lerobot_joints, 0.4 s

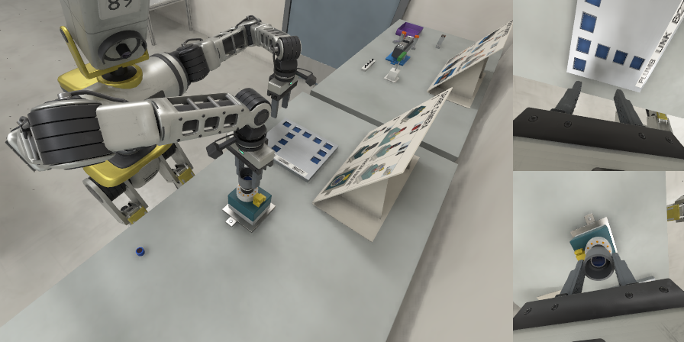R joints 125 3 -113 88 -52 75 174, 397 41 140, 0 0 -100, -98 20 0, 47. L joints 112 92 -95 128 -81 103 -143, 293 368 107, 0 0 -100, 0 -100 0, 58. Torso joints 343. Base. Camera 637 -310 665, -34 55 -76, 82 57 5
{"right_j1.pos": 125.4, "right_j2.pos": 3.3, "right_j3.pos": -112.7, "right_j4.pos": 88.0, "right_j5.pos": -52.3, "right_j6.pos": 74.9, "right_j7.pos": 173.7, "right_grip.pos": 43, "left_j1.pos": 111.5, "left_j2.pos": 92.4, "left_j3.pos": -95.5, "left_j4.pos": 128.1, "left_j5.pos": -80.7, "left_j6.pos": 103.1, "left_j7.pos": -143.2, "left_grip.pos": 53, "t1.pos": 342.9, "forward.pos": 0.0, "left.pos": 0.0, "turn_left.pos": 0.0}

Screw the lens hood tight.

{"right_j1.pos": 125.5, "right_j2.pos": 3.2, "right_j3.pos": -112.8, "right_j4.pos": 88.1, "right_j5.pos": -52.2, "right_j6.pos": 74.8, "right_j7.pos": 173.6, "right_grip.pos": 64, "left_j1.pos": 111.5, "left_j2.pos": 92.4, "left_j3.pos": -95.5, "left_j4.pos": 128.1, "left_j5.pos": -80.7, "left_j6.pos": 103.0, "left_j7.pos": -143.2, "left_grip.pos": 53, "t1.pos": 342.9, "forward.pos": 0.0, "left.pos": 0.0, "turn_left.pos": 0.0}
